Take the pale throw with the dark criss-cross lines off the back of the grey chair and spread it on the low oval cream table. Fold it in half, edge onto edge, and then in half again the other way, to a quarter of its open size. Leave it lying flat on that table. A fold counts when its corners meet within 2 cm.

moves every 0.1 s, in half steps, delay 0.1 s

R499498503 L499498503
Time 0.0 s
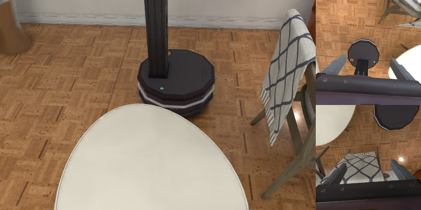C546 R590623532500600500511500599110e514559532 L609612608500600500489500401110e559548677

R503520497505502491500e485518480
R513554490513504479500e461554443
R520574485518506471500e452588418 L496500500
R522578484519506468500e451592430
R523576488519506468500e449586452
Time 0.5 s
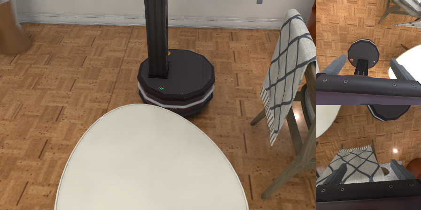C546 R594639529519597512514485598110e504575518 L609612608500600500489500401110e559548677

R522574491519506468500e449588463
R521574489520506470500e452580475
R522574486520506470500e457562490
R522574484519506468500e458544503
R519572483519508468500
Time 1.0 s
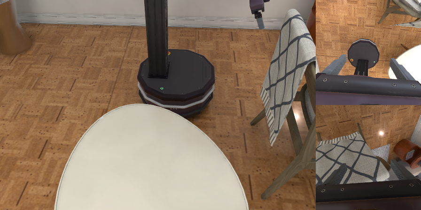C546 R601660525547583529511462592110e492594513 L609612608500600500489500401110e559548677

R516568482517508469500
R516564482517506469500
R516560482519506468500
R516558482519508468500
R512554482519508468500
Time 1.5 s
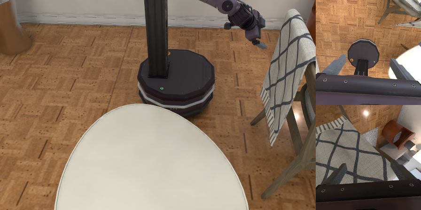C546 R607678521571559539502443582110e489603512 L609612608500600500489500401110e559548677

R510550483519508468500
R510544483521508472500
R508542483523508473500
R506538484524510475500
R507534486525510476500
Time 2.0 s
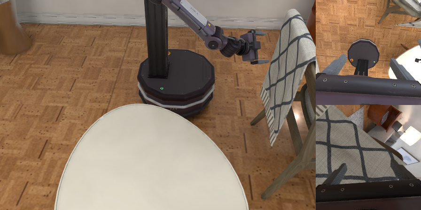C546 R610691516586529542491428568110e497615505 L609612608500600500489500401110e559548677

R506530489523510477500e566544472
R504522490520508481500e580534473
R502518490517508484500e596530476
R501510493513506486500
R499502498509504490500
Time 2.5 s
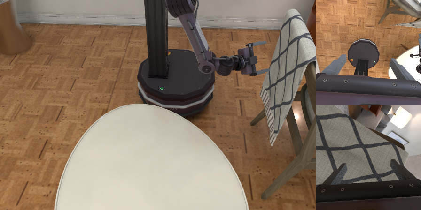C546 R612698513592506540482418555110e519624498 L609612608500600500489500401110e559548677

R500498500505504491500
R498500501506502493500
R499500498507502495500
R501500497505502496500
R501500502504502494500e525522502
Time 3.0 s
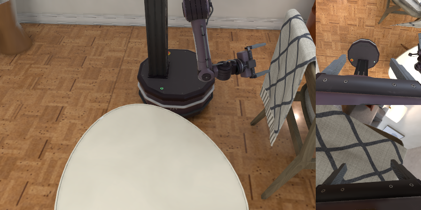C546 R612698512593499538478417551110e529629498 L609612608500600500489500401110e559548677

R502502504506502493500e510526504
R501502502507502495500e495528504
R497502499505502496500e486526504
R498502501506502493500e487528505
R499502498506502493500e483530507
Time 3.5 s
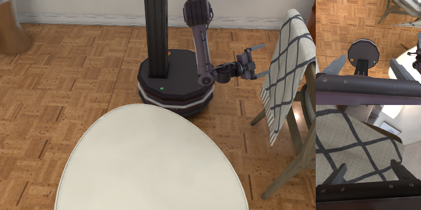C546 R612699512593491536474415546110e528636499 L609612608500600500489500401110e559548677

R498502496507502495500e483530507
R498502496507502495500e482530508
R498500496506504493500
R498502496506504493500e487530510
R501500497506502493500
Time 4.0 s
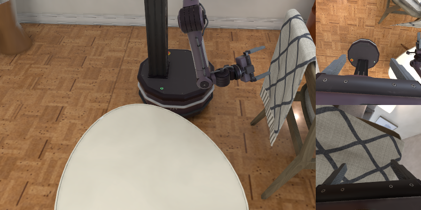C546 R612700511593484533470414542110e524643501 L609612608500600500489500401110e559548677

R499504498508502492500e483540516
R502506495515506485500e468572533
R499514487524510479500
R497512484527510476500
R500512485524510475500
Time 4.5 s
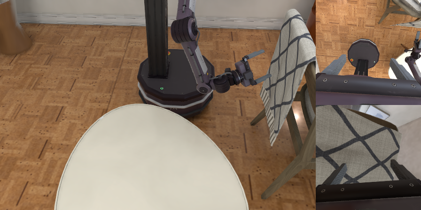C546 R612703508591465523459414529110e518664512 L609612608500600500489500401110e559548677

R498514486523510477500
R500512489524508479500e508592601
R499512487524508479500e516582610
R497514484525510476500e533568610
R497516484525510476500e549550594
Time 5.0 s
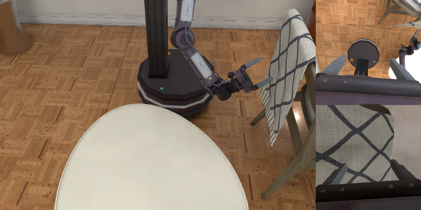C546 R612708504582443505442419513110e521688541 L609612608500600500489500401110e559548677

R496516484525510476500e551532574
R495510489519508483500e534516544
Re513506516
hold
hold
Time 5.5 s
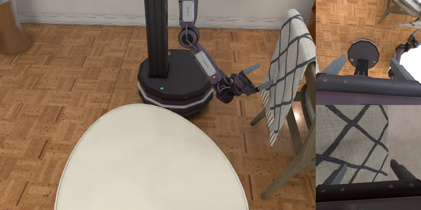C546 R611711501574433493434426506110e528693552 L609612608500600500489500401110e559548677

hold
hold
hold
R499496503
hold
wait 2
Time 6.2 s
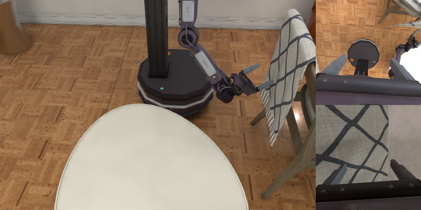C546 R612711501574433493434425506110e528693551 L609612608500600500489500401110e559548677

R499500503 L499502503
R499506503e500508500 L499508503e501510497
R498514501e498518501 L497516503e501520497
R498522501e500526500 L496524502e501528497
R498530501e502534499 L498530501e501534497
R499538503e503540501 L499538503e501540497
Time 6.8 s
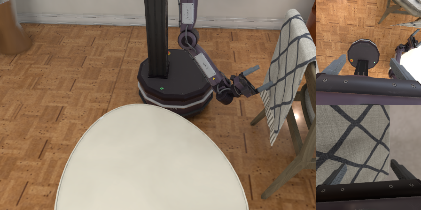C546 R611715501574433493434425506110e528698551 L609617608500600500489500401110e559554677

R501544502e507542501 L499544503e504542498
R500550500e514542503 L499550503e507542501
R498544501e509540501 L497546503e504542500
R498538501e503540501 L499540503e504542498
R498538501e502540499 L498538501e501540497
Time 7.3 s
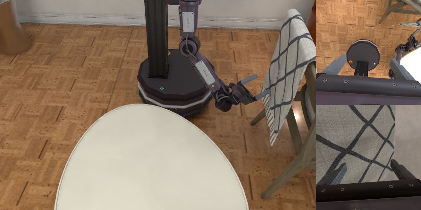C546 R612728502574433493434425506110e530710552 L609630608500600500489500401110e560565677

R498538501e503540501 L498540501e501540497
R499534503e500540500 L497536503e501540497
R499536503e500540500 L497538503e502540499
R498536501e500540500 L499538503e501540497
R500538500e503540501 L499538503e501540497
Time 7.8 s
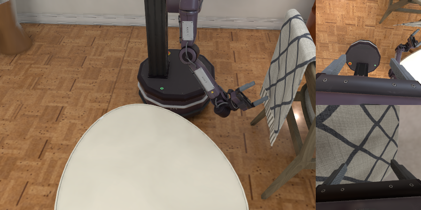C546 R611740502574433493434425506110e530721552 L609641608500600500489500401110e560576677

R500538500e502540499 L498538501e501540497
R498536501e500540500 L498536501e501540497
R498538501e503540501 L499538503e503540497
R499538503e503540501 L499538503e502540499
R501536502e500540500 L499538503e501540497
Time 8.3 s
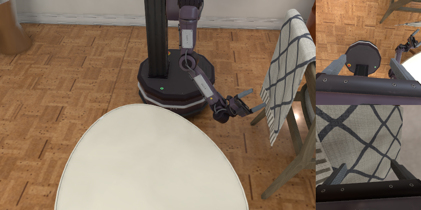C546 R611751501574433493434425506110e530732552 L609652608500600500489500401110e560588677

R500536500e502540499 L499540503e501540497
R498536501e500540500 L498538501e501540497
R498538501e501540502 L498538501e501540497
R498536501e500540500 L496536502e501540497
R501536502e500540500 L499536503e501540497
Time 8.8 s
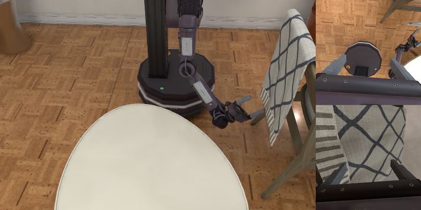C546 R611762501574433493434425506110e530744552 L609664608500600500489500401110e560599677

R501536502e500540500 L499538503e501540497
R498538501e503540501 L499540503e502540499
R498536501e503540501 L498538501e501540497
R500538500e503540501 L498540501e502540499
R500536500e500540500 L499538503e501540497
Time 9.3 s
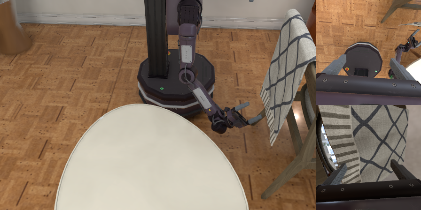C546 R611773502574433493434425506110e530755552 L609675608500600500489500401110e560610677

R498536501e500540500 L499536503e501540497
R499538503e501540502 L498538501e501540497
R499534503e498540501 L498536501e499540498
R500526500e490540498 L499528503e496540495
R500518500e492530497 L499518503e496530495
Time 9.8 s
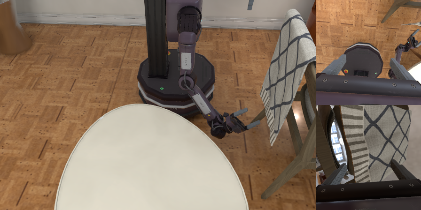C546 R611784502574434493434425506110e528766552 L609685608500600500489500401110e559621677

R498510501e497516499 L498510501e498516496
Re503504501 L498504501
hold
hold
hold
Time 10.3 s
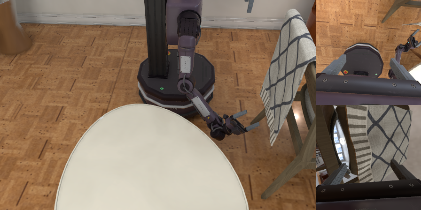C546 R611786501574433493434425506110e528768551 L609687608500600500489500401110e559623677

R506498499
R536494498499500498500e518498492
R563488495e531496487
R560476494e519494483 L499500503
R543466495e497494482
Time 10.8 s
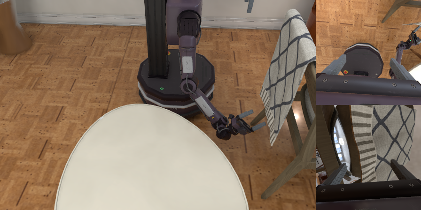C546 R622783500573433493433426506110e532767549 L609687608500600500489500401110e559623677

R533458497e481494480
R525458498e477494482
R513474501e486496488
R503492501e497500497
hold
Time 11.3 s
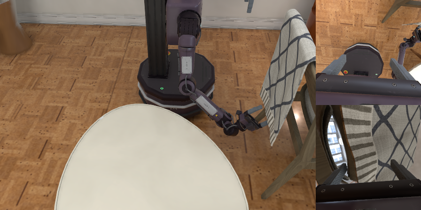C546 R628776500574433493433426506110e528766545 L609687608500600500489500401110e559623677

hold
R498496501500500500460
R500498500500500500460
R501498502500500500460
R499498503500500500460
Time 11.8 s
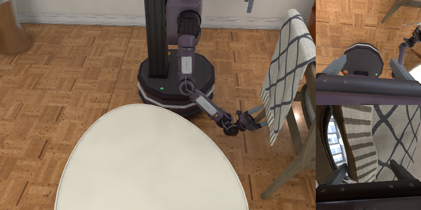C546 R628775500574433493433426506092e528766545 L609687608500600500489500401110e559623677

R498498501499500498460
R500498500499500498460
R501498502500500500460
R498498501500500500460
R498498501500500500460
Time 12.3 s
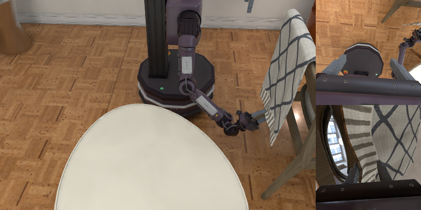C546 R628776500574433493433426506028e529766545 L609687608500600500489500401110e559623677

R499498503500498500472
hold
hold
hold
R500496500
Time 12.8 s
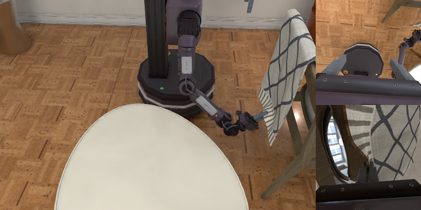C546 R628776500574433493433426506003e529766545 L609687608500600500489500401110e559623677

hold
hold
hold
hold
hold
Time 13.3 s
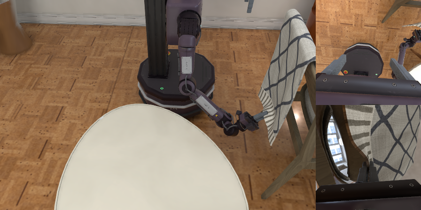C546 R628775500574433494433426506003e529766545 L609687608500600500489500401110e559623677

hold
hold
hold
hold
hold
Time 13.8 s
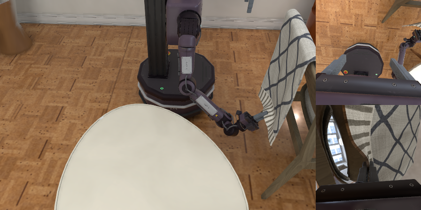C546 R628775500574433493433426506003e529766545 L609687608500600500489500401110e559623677

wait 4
R489478489500498515500
R480458483500496530500e384452427
R476452484500492537500e380426416
R479454485500492537500
R479456485499492538500
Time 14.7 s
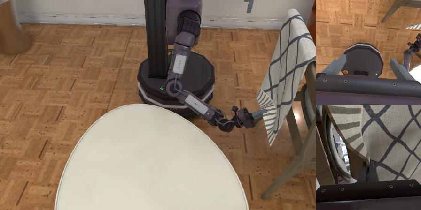C546 R623766496589454497454411503003e504751528 L609687608500600500489500401110e559623677

R478454483500492535500
R478454483500492535500
R477456486500492535500e449394463
R474458485500492535500e447410488
R472460481500494535500e445440513
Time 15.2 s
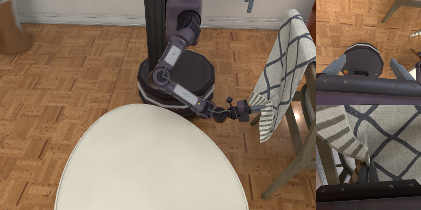C546 R617754491599487504487401501003e488721515 L609687608500600500489500401110e559623677

R467466479500494535500e443476535
R459474474497492534500e454502541
R453484470491492534500e470508532
R448492470484492535500e482502519
R443500468484492533500e491496508
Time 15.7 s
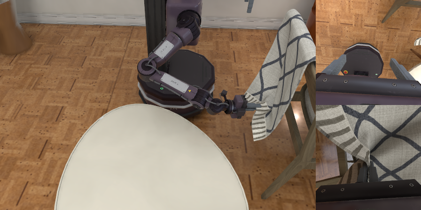C546 R606749484597520510519402508003e477719524 L609687608500600500489500401110e559623677

R439504465484494533500e497494499
R439508463484494533500e503492492
R436512462484492533500e508490488
R435510460484492533500e513490484
R435510460484492533500e517488478
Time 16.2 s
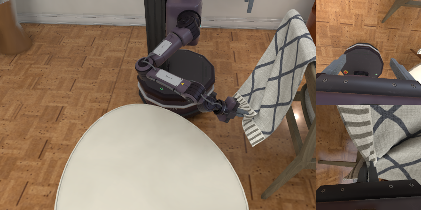C546 R588751473586550510547415524003e477717523 L609687608500600500489500401110e559623677

R433512461482492534500e517486478
R430514462482492534500e516486480
R426514464484492533500e516490482
R422516464484494533500e512490486
R417518463484500529500e501496497
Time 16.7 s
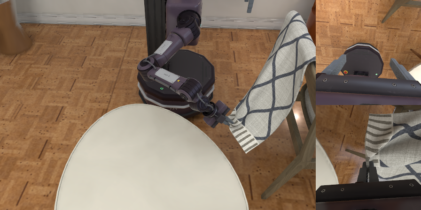C546 R568754463566575505567438541003e481714519 L609687608500600500489500401110e559623677

R413520465483504522500e489504511
R410522467481506517500e478508525
R406524468480508515500e474510531
R402524470483510516500e474512535
R399524471483510516500e475512534
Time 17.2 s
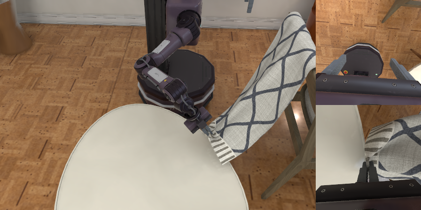C546 R542761453553584488578457545003e475717525 L609687608500600500489500401110e559623677

R395522473483510516500e475510534
R395520473483510516500e477508534
R395520473485508515500e481508532
R395520473485510515500e484508529
R396520475487512514500e487508525
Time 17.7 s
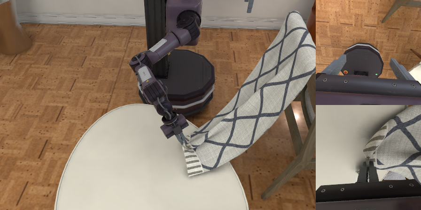C546 R513767445539588471587475542003e469719535 L609687608500600500489500401110e559623677

R396520475488514514500e490506522
R395518473488516514500e492504517
R395518473491516515500e494500511
R395518473491514515500e498504510
R391516474489516515500e501512508
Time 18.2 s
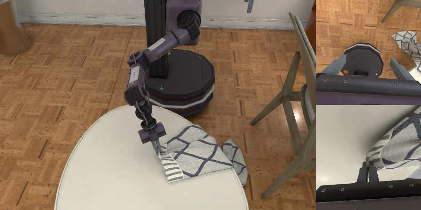C546 R484773438523588459594490532003e467720539 L609687608500600500489500401110e559623677

R394514480488516514500e505522507
R393514484489516515500e510530504
R394512491489514515500e512534503
R394510497491516515500e512530503
R392508502494518516500e512526503
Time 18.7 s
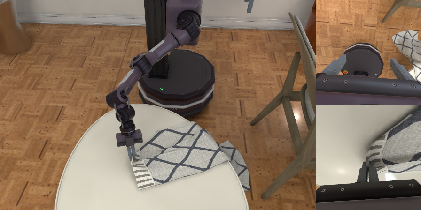C546 R454777434505586449598505519004e469728540 L609687608500600500489500401110e559623677

R395506508495518519500e510522504
R393504515496518521500e500512511
R391502520495518519500e489498515
R391500525495518519500e492502517
R392498528496518521500e491500515
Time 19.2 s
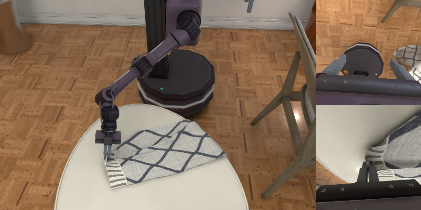C546 R424779438482583447597522502004e469730543 L609687608500600500489500401110e559623677

R395500529495520519500e487492514
R391498531495520519500e488488512
R393496530496518521500e494494501
R394496532498518520500e498492496
R395498534497518519500e496482491
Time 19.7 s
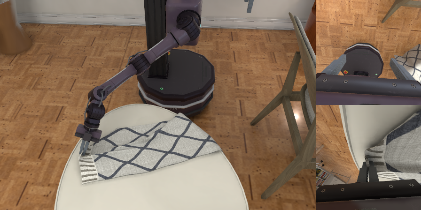C546 R394779447459576450591539485003e467727545 L609687608500600500489500401110e559623677

R402496531494516518500e494476481
R441496519497510512500e497484484
R481496506e501496491
hold
hold
